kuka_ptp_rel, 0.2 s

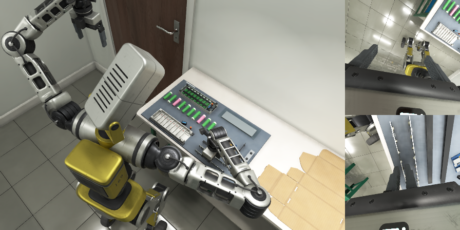R joints 101 93 -115 137 -101 81 -29, 266 -333 44, 0 0 -100, 96 -27 0, 13. L joints 163 44 -125 85 -44 115 -144, 343 283 448, 0 0 -100, 0 -100 0, 110. Torso joints 378. Base. Camera -281 -384 1076, 54 25 -80, 44 -90 2

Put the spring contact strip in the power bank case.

R: PTP_REL {A1 -1.08, A2 -0.82, A3 -0.81, A4 -0.21, A5 -1.26, A6 -1.45, A7 0.83}
